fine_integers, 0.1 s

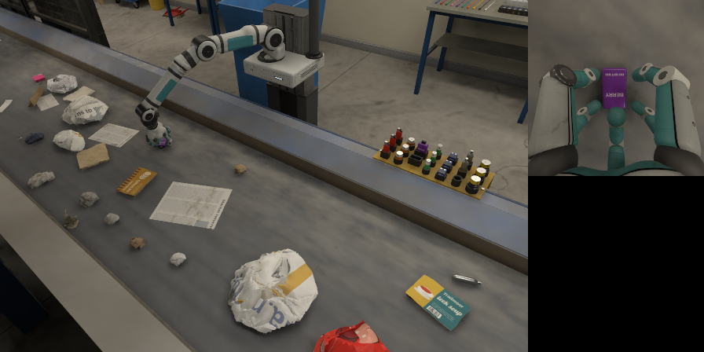R 659 -286 23, -24 -19 -95, 23 94 -25, 55, tips 0 -51 147, 48 -15 146, 20 27 146, 13 -17 93, -32 -10 146. Base. Camera 1490 1247 1189, -53 -52 -66, -64 76 -8
65945,-28640,2290,-3850,-28824,3270,5461,0,-5112,14681,4816,-1544,14642,1975,2745,14648,1276,-1666,9325,-3226,-1044,14649,0,0,0

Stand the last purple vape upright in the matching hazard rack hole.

65941,-28642,2286,-3850,-28825,3261,5214,0,-5119,14678,4843,-1558,14646,1793,2394,14647,1257,-1693,9367,-2872,-904,14648,0,-1,-1
